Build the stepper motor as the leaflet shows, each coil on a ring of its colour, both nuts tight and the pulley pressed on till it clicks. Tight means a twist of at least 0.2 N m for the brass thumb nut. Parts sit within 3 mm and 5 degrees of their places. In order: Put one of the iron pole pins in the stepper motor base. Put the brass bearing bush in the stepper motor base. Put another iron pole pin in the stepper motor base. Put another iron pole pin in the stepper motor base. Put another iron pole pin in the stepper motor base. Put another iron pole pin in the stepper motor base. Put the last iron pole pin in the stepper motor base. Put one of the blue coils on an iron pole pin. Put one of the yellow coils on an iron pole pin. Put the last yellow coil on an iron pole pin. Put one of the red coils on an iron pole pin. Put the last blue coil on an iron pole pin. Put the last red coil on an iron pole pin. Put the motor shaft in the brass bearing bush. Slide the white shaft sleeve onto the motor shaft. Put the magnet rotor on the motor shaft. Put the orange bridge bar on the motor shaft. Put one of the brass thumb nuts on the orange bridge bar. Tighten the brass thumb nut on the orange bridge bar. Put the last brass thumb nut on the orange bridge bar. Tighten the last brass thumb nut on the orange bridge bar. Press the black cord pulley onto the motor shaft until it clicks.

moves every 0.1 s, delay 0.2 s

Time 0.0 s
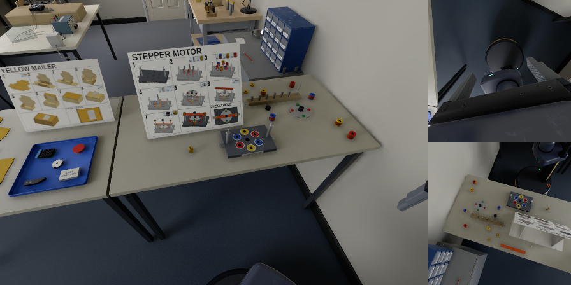C550 R605594276501600500574500432110e542525220 E542550

hold
R500497500
R500490500e500491500
R500482499e500482500
R501477499e500478500
R501476500e500479500
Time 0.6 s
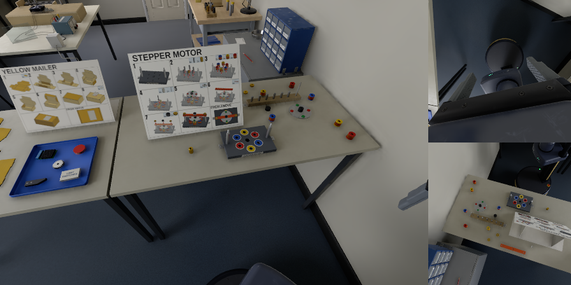C550 R605593276501600500574500432110e542525220 E542550

R500479500e500479500
R500486499e500480500
hold
hold
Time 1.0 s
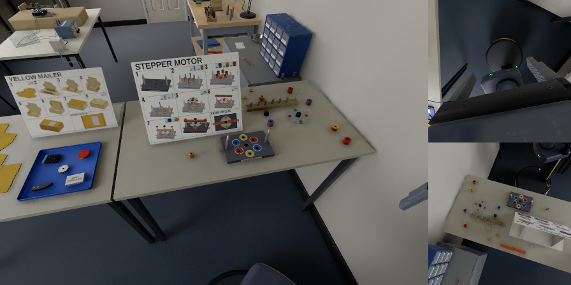C550 R605593276501600500574500432110e542525220 E542550

R500500500
hold
hold
hold
B504499504
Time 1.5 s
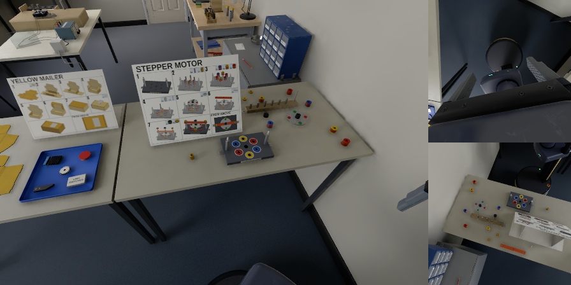C550 R605594276501600500574500432110e542525220 E542550

B511497510
B518496516
B525495522
B532493529
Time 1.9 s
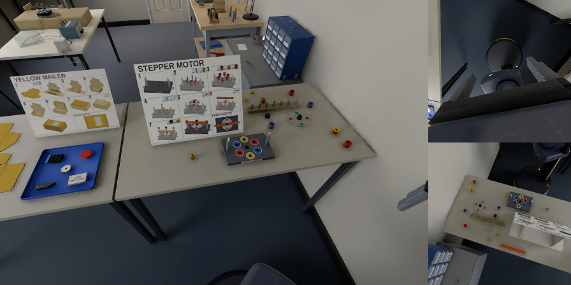C550 R605594276501600501574500432110e542525221 E542550

B538492534
B543491539
B550490545
B555489549
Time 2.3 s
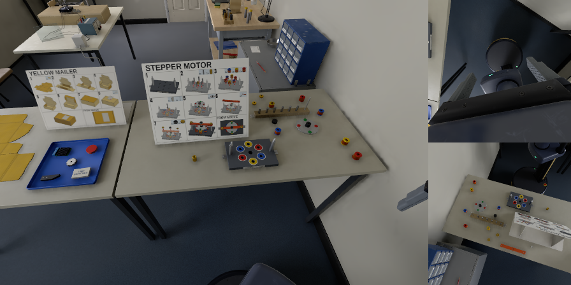C550 R605594276501600501574500432110e542525221 E542550

B559488552
B562488556
B564488559
B568487562
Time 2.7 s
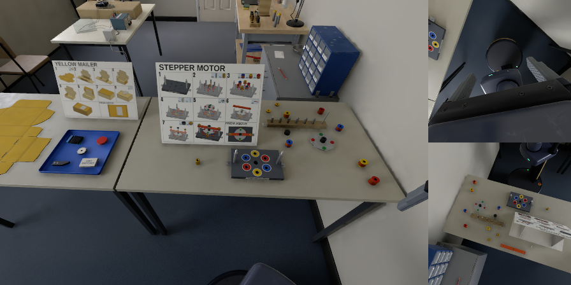C550 R605594276501600500574500432110e541525221 E542550

B569487562
B570487563
B570487563
B570486563
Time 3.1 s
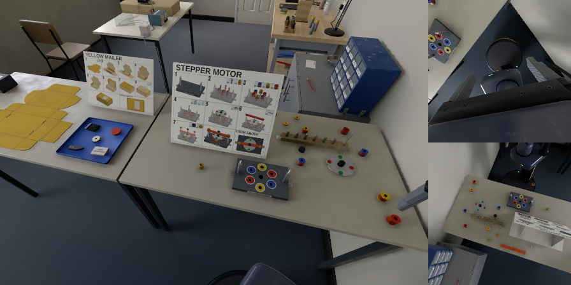C550 R605594276501600500574500432110e541525221 E542550

B569487562
B567487559
B563488556
B559489553
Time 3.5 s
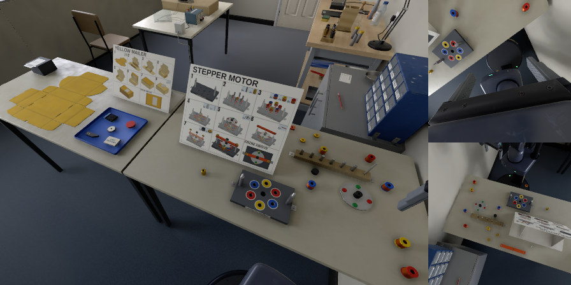C550 R605594276501600500574500432110e541525220 E542550

B555489550
B551489546
B545491540
B540492536
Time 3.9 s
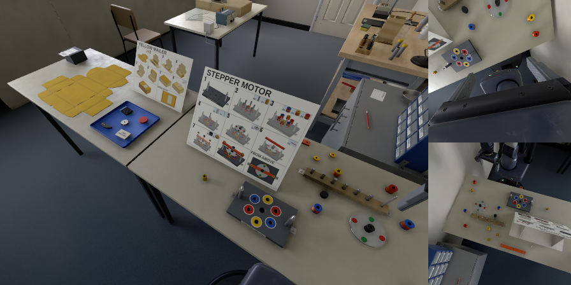C550 R605594276500600500574500432110e541525220 E542550

B533493530
B525494523
B519495518
B512497512
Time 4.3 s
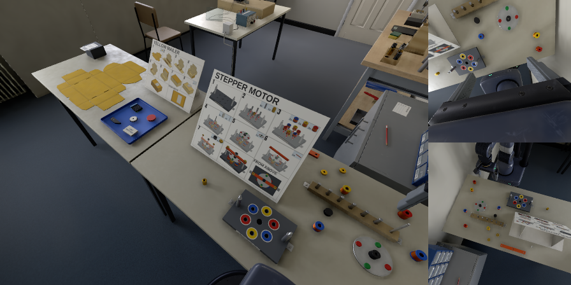C550 R605594276500600500574500432110e541525220 E542550

B506499505
hold
hold
hold
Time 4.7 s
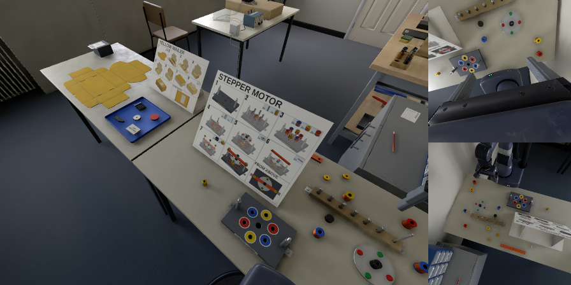C550 R605594276501600500574500432110e542525220 E542550

hold
E499500
E484501
E456503
E422505
E393507
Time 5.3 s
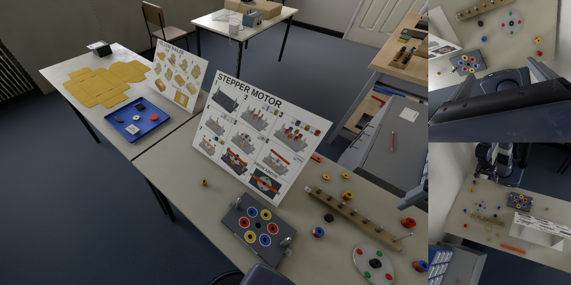C550 R604594279501600500576500435110e542525222 E540550

E377508
E378508
E396506
E429504
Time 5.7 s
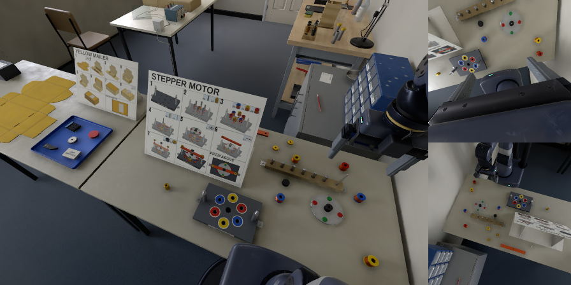C552 R572593320500600501597500474110e541525241 E515552

hold
hold
hold
hold
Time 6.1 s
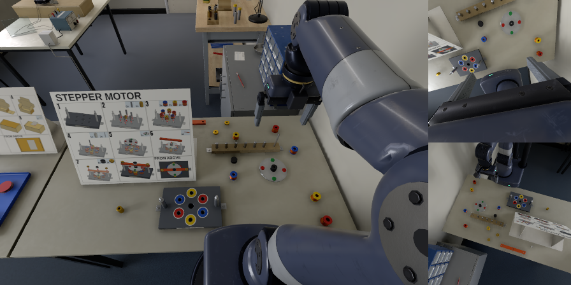C553 R542593338500600501600500504110e536524253 E497553

hold
hold
R500501501500500500460
R495509505500500500460
R490518511500500500460
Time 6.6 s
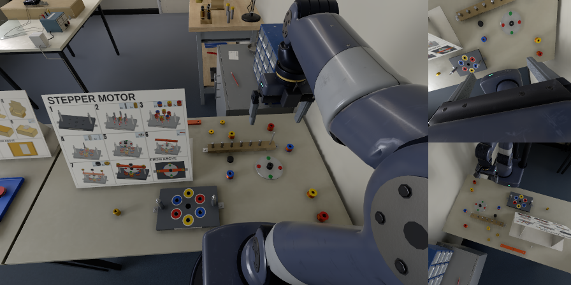C553 R541593338500600501600500505104e536524254 E497553

R483529518500500500460
R478537523500500500460
R476541525500500500460
R475542526500500500460
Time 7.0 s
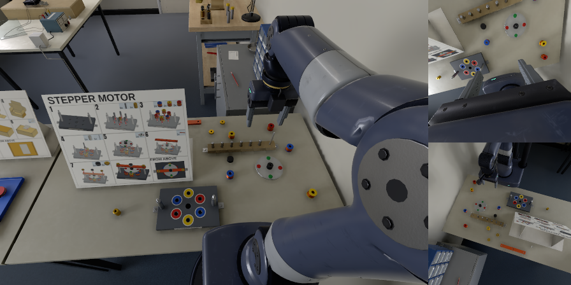C553 R534605346500600500600500505068e537524264 E497553

R475542526
R475543526
R475543526
R476541526
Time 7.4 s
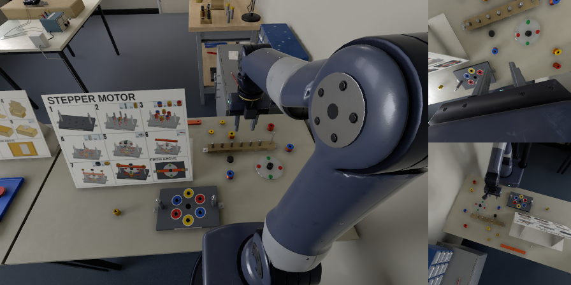C553 R523623357501600500600499505032e534526283 E497553

R475542526
R475543526
R475542526
R476541526
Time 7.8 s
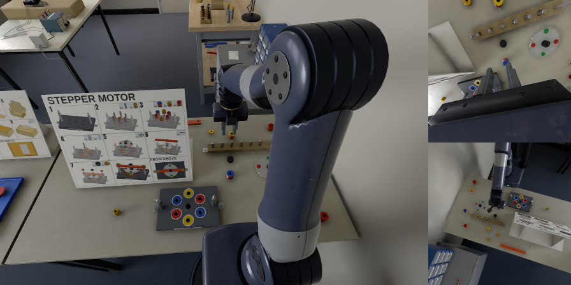C553 R512642368501600500600499505028e527533302 E497553

R478541524
R480539521
R486533516
R492524509
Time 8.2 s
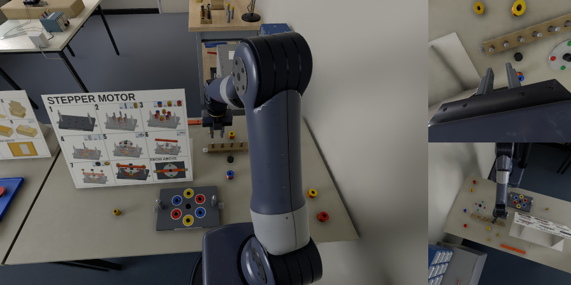C553 R502660379501600500600499505028e520545318 E497553

R496514504
R499507501
R501502500
hold
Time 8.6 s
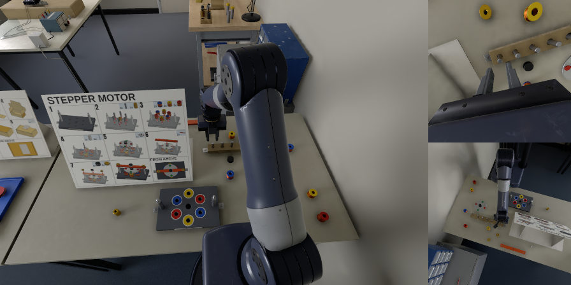C553 R500668382501600500600499505028e517550323 E497553

hold
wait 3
R501498498
hold
hold
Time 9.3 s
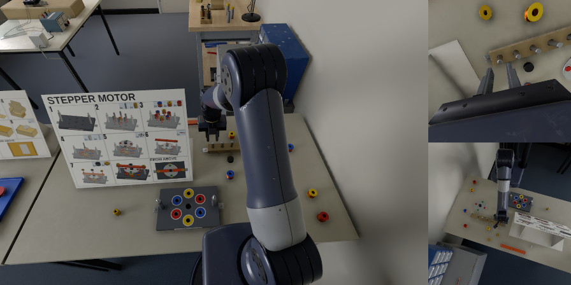C553 R500668382500600500600500505028e517550323 E497553

hold
R502507501
R502514503
R502519503
R501520502
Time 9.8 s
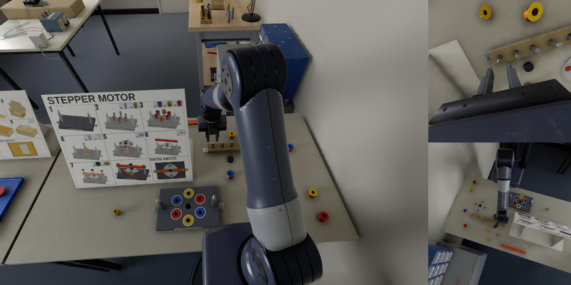C553 R500670382500600500600500505028e517551325 E497553

R501518500
R501514500
R501510499
R501505499
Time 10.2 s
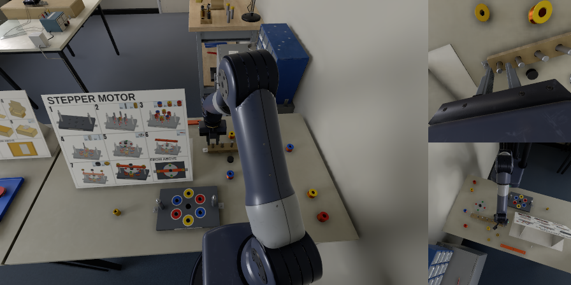C553 R501678383500600500600500505028e516556329 E497553

hold
hold
R501499499500500500480
hold
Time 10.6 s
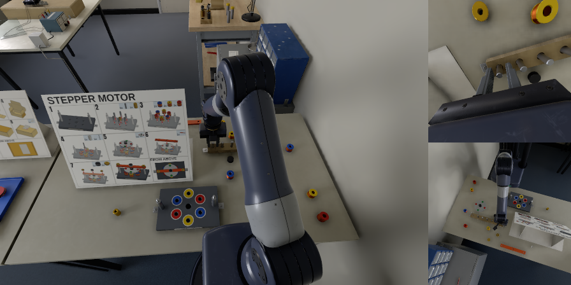C553 R501681383500600500600500505028e516557330 E497553

hold
hold
hold
hold
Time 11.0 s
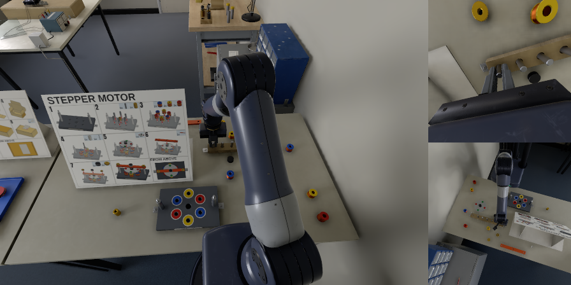C553 R501681383500600500600500505011e516557330 E497553

hold
R500499499500500501490
hold
R501499499500500500500
R501497499
R501488499
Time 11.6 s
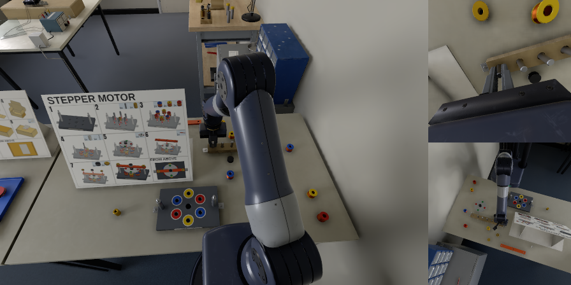C553 R501681383500600500600500505011e516557330 E497553

R502478498
R510472490
R519473481
R529483471
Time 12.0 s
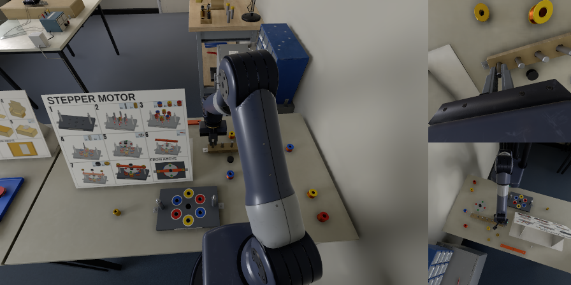C553 R501674382500600500600500505011e518552325 E497553

R535493463
R531499457
R521499452
R503499450
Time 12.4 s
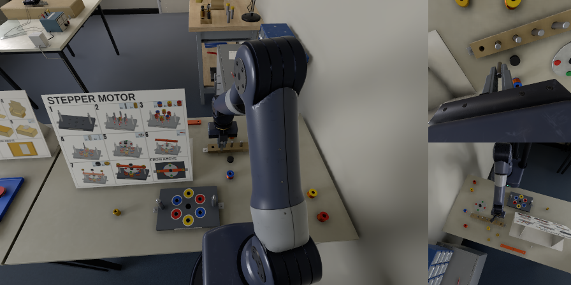C553 R514669369500600500600500505011e525542316 E497553

R485499450
R472499455
R465499459
R462499462
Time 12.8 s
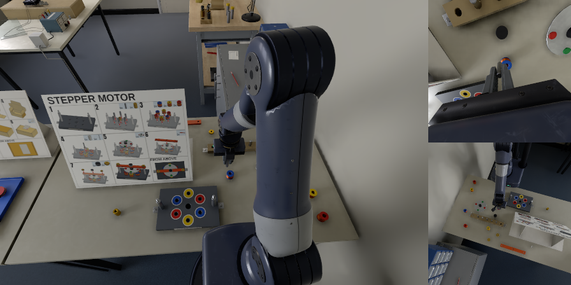C553 R512668348500600500600500505011e522536306 E497553

R461499463
R461499464
R460499464
R460499464
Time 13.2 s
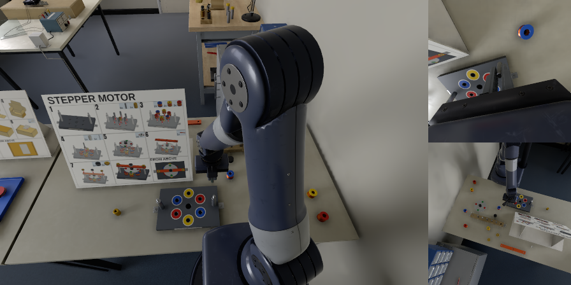C553 R495668331501600500600499505011e513534297 E497553

R460500464
R462502466
R465504470
R474507477
